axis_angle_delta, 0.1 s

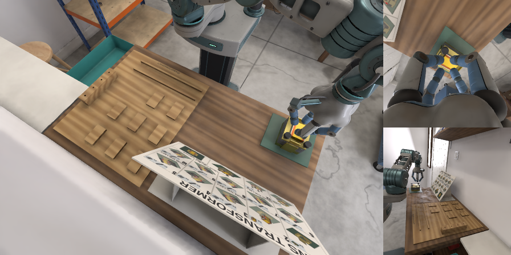R 392 501 141, -1 0 -100, -99 14 0, 26, tips 0 -23 157, 22 0 158, 0 23 157, -23 0 157. Base. Camera 758 335 617, -37 -21 -91, -51 86 1

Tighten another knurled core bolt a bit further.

position: 0.6 -0.5 0.1; rotation: 0.00 -0.02 1.00 22.5; gripper: 2.7; thumb: 0.0 0.0 0.0; index: 0.1 0.0 0.0; middle: 0.0 0.0 0.0; ring: 0.0 0.0 0.0
base: 0.0 0.0 0.0
